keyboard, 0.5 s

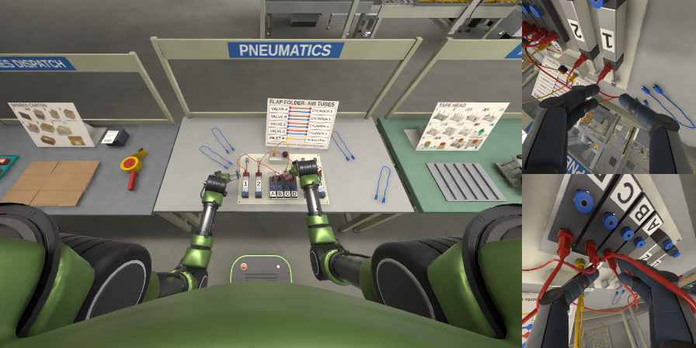R 132 825 469, -48 86 19, -69 -24 -68, 27, tips 0 -23 146, 12 22 147, -12 21 147. L -145 803 463, 44 63 64, -88 46 15, 28, tips 0 23 146, 12 -21 147, -12 -23 146. Base. Head 0 60. Camera 937, 0 87 50, 100 0 0

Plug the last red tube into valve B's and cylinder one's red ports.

R> d31 r55 s13 i4 e1 x1 L> a32 r7 w5 k3 q30 l21 x1
